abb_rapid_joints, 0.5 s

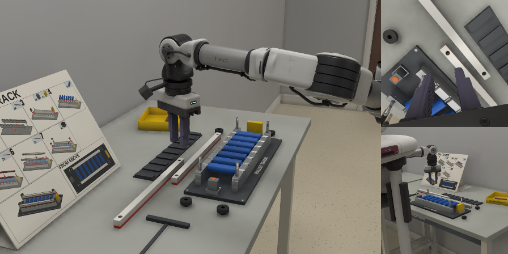R joints -46 111 90 85 69 92 -77, 796 15 941, -1 0 -100, 61 -79 -1, 29. Torso joints 530. Base. Camera 812 1077 1354, -4 -94 -34, -100 4 -1
MoveAbsJ [-45.9,111.1,90.0,85.0,68.8,92.3,-77.2], vmax, fine, tool0;
g_MoveTo 29.3;
Set_torso [529.8];
Set_base [0.0,0.0,0.0];

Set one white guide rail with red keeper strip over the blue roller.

MoveAbsJ [-41.2,107.1,97.3,73.4,71.6,88.0,-93.6], vmax, fine, tool0;
Set_base [-0.1,0.0,0.0];
